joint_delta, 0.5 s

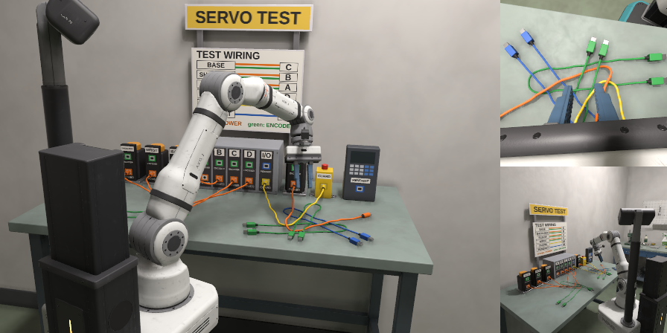R joints 13 27 85 -19 86 138, 537 -183 140, -36 -24 -90, -55 83 0, 28. Torso joints 386. Base. Camera -670 -654 557, 84 47 -27, 49 -87 2

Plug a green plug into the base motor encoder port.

R563495545553502640500 B500500500
